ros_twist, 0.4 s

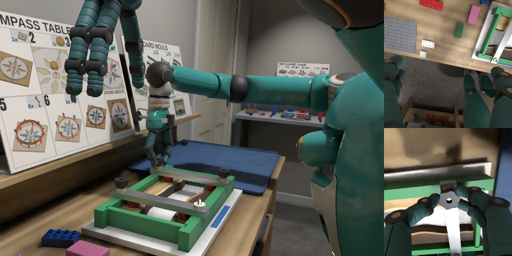R 551 -103 961, -1 -1 -100, -22 -97 1, 20, tips 0 -19 144, 12 18 146, -12 18 147. L 470 337 1199, 0 0 -100, 0 -100 0, 126, tips 0 75 145, 12 -74 147, -12 -74 147. Base. Camera 298 702 1218, 19 -96 -19, -98 -20 5

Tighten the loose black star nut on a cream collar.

right_twist: {linear: {x: 0.000, y: -0.001, z: 0.000}, angular: {x: 0.00, y: 0.00, z: -0.05}}
right_gripper: {position: 0.007}
right_thumb: {thumb_x: 0.000, thumb_y: -0.077, thumb_z: 0.042}
right_index: {index_x: 0.000, index_y: 0.059, index_z: 0.027}
right_middle: {middle_x: 0.000, middle_y: 0.067, middle_z: 0.030}
left_twist: {linear: {x: 0.000, y: 0.000, z: 0.000}, angular: {x: 0.00, y: 0.00, z: 0.00}}
left_gripper: {position: 0.126}
left_thumb: {thumb_x: 0.000, thumb_y: 0.000, thumb_z: 0.000}
left_index: {index_x: 0.000, index_y: 0.000, index_z: 0.000}
left_middle: {middle_x: 0.000, middle_y: 0.000, middle_z: 0.000}
cmd_vel: {linear: {x: 0.000, y: 0.000}, angular: {z: 0.000}}
